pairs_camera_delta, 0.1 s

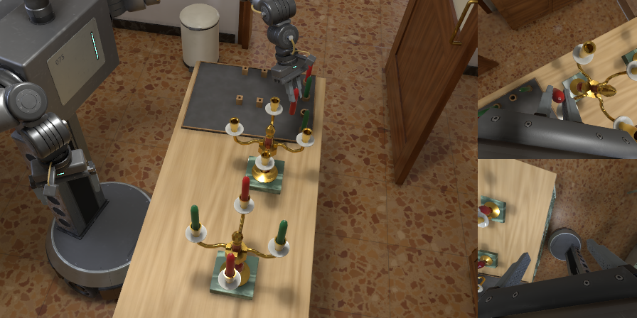R -398 79 1134, -4 61 79, -94 25 -24, 110. L 179 -200 1523, 24 80 55, -77 50 -39, 19. Base. Camera 2200, 4 -61 -79

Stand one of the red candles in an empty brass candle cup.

R: position x=+0 y=+0 z=+0 rotation rx=+0.0 ry=+0.1 rz=-0.1 | L: position x=-19 y=+20 z=-52 rotation rx=+0.2 ry=-0.1 rz=-0.2 grip=-10 | base forward=+0 left=+0 turn_left=+0.0
